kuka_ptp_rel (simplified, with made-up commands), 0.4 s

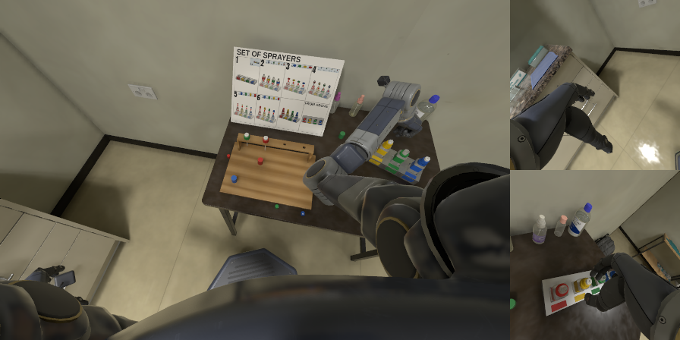R joints 11 41 45 71 -50 -71 38, 444 -591 154, 1 0 -100, -1 -100 0, 35, tips 15 22 124, 24 71 125, 6 72 125, -10 40 66, -22 39 59. L joints 49 -22 32 130 32 -79 -32, 180 430 165, 0 0 -100, -77 -64 0, 96, tips 15 12 123, 21 -106 124, 4 -106 125, -13 -107 122, -28 -104 102. Torso joints 651. Base. Camera 96 -15 743, 46 -10 -88, -21 -98 0

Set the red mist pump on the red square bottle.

R: PTP_REL {A1 -12.11, A2 -8.29, A3 -1.69, A4 13.49, A5 9.25, A6 -4.33, A7 -8.45}
R: GRIP(34.6)
L: PTP_REL {A1 0.01, A2 -0.09, A3 -0.06, A4 0.07, A5 -0.02, A6 0.06, A7 0.05}
